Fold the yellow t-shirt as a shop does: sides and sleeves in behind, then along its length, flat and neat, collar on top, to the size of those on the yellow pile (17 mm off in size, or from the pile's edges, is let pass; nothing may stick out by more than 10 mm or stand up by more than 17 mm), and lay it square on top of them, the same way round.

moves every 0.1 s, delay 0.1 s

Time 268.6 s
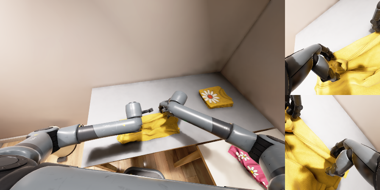C551 R538669342512596473459529586051t517513623i527580625m506581625r484581621e602597269 L489666324513595470537468413057t516490624i527417625m506416624r484417621e410606278

R504498491 L506500487
R504498492 L507500487
R503496494 L507500487
R502495494 L506499488
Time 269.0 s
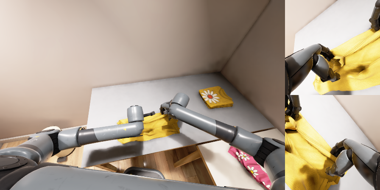C551 R539668339512596474459529587051t517513623i527580625m506581625r484581621e604596266 L492666319513595470537468413057t516490624i527417625m506416624r484417621e411608277

R503495493 L505498488
R504495492 L505498488
R504495491 L505498488
R504496491 L506497488
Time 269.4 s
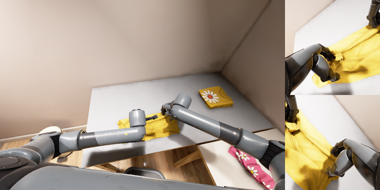C551 R541666336512596474459529587051t517513623i527580625m506581625r484581621e607595264 L494665314513595470537468413057t516490624i527417625m506416624r484417621e412609275

R504498491 L506498489
R504499490 L505499489
R504501490 L505500489
R504502491 L505501489
